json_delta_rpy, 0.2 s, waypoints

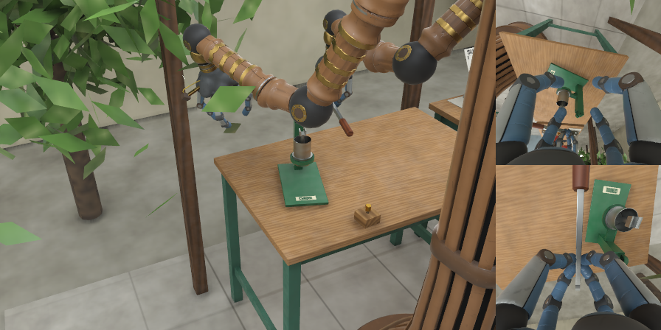R 624 -43 1068, 0 0 -100, 91 40 0, 11, tips 0 -16 177, 15 2 177, 2 14 178, -15 -2 177. L 670 338 1119, 2 -33 -95, 67 71 -23, 80, tips 0 50 179, 50 -1 179, 0 -50 179, -50 0 179. Base. Camera -641 1019 1854, 74 -41 -54, -51 -86 -4

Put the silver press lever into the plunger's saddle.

{"right": {"position": {"x": 2.7, "y": 27.9, "z": 0.0}, "rotation": {"roll": 0.1, "pitch": -0.1, "yaw": -2.0}, "grip": 0.00, "thumb": {"thumb_x": 2.0, "thumb_y": 13.8, "thumb_z": -8.6}, "index": {"index_x": -16.0, "index_y": -12.2, "index_z": -10.7}, "middle": {"middle_x": -12.0, "middle_y": -17.0, "middle_z": -10.0}, "ring": {"ring_x": 13.1, "ring_y": 12.8, "ring_z": -8.2}}, "left": {"position": {"x": 0.2, "y": 0.0, "z": -0.1}, "thumb": {"thumb_x": 0.0, "thumb_y": -0.6, "thumb_z": 0.0}, "index": {"index_x": 0.1, "index_y": 0.0, "index_z": -0.1}, "middle": {"middle_x": 0.1, "middle_y": -0.1, "middle_z": -0.1}, "ring": {"ring_x": -0.1, "ring_y": 0.1, "ring_z": -0.1}}, "base": {"forward": 0.2, "left": -0.1, "turn_left": 0.0}}
